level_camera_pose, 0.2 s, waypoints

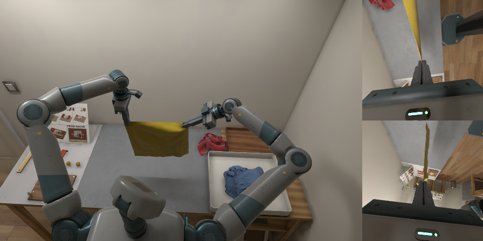R 36 842 824, -78 61 14, -10 11 -99, 2. L -259 845 835, 0 100 0, -6 0 -100, 2. Base. Camera 1349, 1 70 71, 100 -2 0
R509711456422561514490511401002 L435711459500600500494500400002 B500500500

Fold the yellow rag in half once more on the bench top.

R509711456422561514490511401000 L435711459500600500495500400000 B450526500
